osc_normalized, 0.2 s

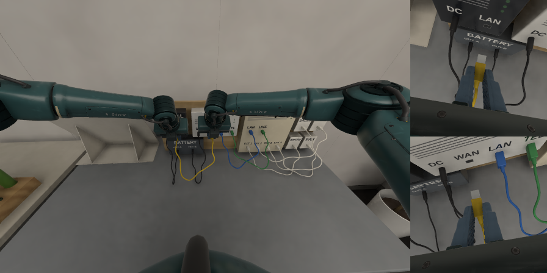R 575 -54 990, 48 0 -88, -1 -100 0, 14. L 573 94 987, 53 1 -85, 2 -100 0, 14. Base. Camera 116 -4 1328, 80 -4 -60, -5 -100 0

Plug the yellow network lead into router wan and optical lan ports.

[0.091, 0.017, -0.101, -0.002, 0.000, 0.015, 1.00, 0.082, -0.003, -0.097, 0.001, -0.001, -0.017, 1.00, 0.000, 0.000, 0.000]
